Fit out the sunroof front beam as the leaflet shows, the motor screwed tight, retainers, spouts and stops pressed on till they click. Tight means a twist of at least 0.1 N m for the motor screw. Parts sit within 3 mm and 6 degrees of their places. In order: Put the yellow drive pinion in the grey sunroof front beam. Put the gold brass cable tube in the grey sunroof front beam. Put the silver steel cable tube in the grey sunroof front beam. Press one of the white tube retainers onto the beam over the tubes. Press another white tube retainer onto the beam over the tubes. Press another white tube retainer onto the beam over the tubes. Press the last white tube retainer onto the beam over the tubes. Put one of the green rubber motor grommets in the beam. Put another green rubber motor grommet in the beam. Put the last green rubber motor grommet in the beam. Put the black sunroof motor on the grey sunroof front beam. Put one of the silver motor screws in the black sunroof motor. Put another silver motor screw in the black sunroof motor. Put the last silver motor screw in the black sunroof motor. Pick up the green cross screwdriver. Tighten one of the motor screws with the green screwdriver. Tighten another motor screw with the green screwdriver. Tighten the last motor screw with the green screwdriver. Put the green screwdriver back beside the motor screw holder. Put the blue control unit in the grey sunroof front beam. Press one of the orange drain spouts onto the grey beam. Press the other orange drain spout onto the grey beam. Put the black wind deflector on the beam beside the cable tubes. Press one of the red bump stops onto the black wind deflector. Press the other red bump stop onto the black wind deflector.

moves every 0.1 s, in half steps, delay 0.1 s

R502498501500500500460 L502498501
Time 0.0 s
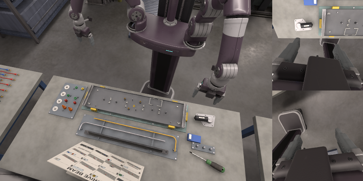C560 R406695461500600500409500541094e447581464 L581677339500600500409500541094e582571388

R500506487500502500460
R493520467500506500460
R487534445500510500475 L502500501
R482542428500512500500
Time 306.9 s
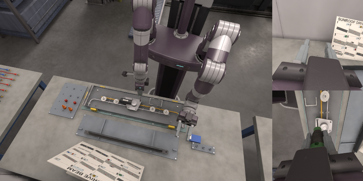C560 R501703366500600500480500402031e504583395 L552698293463507407407500537045e572626344

R499502504499606502500
R498502503500606500500
R498502503500604500500
R499502504500604500500
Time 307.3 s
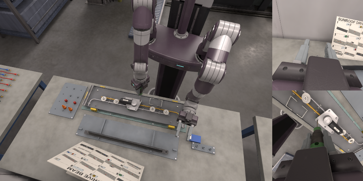C560 R501703366500600500415500447031e504583395 L552698293463507407407500537045e572626344

R501502506500606500500
R502502504500606500500
R500502503500606500500
R500502503500606500500
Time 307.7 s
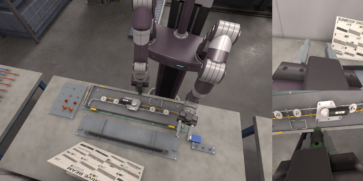C560 R501703366500600500403500523031e504583396 L552698293463507407407500537045e572626344

R500502503500606500500
R502502504500606500500
R502502504500606500500
R502502504498604499500
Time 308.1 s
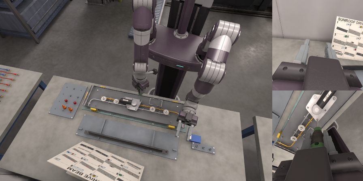C560 R501703366499600500449500586031e505583396 L552698293463507407407500537045e572626344

R500502503498604499500
R502502501500606500500
R502500501500598500500
R500496503
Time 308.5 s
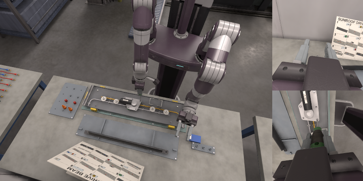C560 R501703366499600500526500597031e505583396 L552698293463507407407500537045e572626344

R499494504498496499500
R498492503500446500500
R499496502500414500500
R500498500501402498500
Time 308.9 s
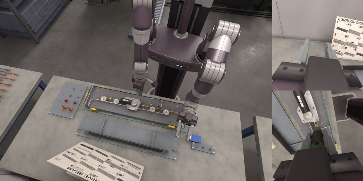C560 R501703366500600500530500595031e505582396 L551698293463507407407500537045e572626344

R499498502501398498500
R499498502500400500500
R499498502500400500500
R502498501500398500500
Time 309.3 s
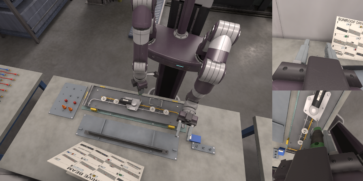C560 R501703366500600500455500589031e504582396 L551698293463507407407500537045e572626344

R502498501500400500500
R502500501500398500500
R500500500500398500500
R499498502500398500500
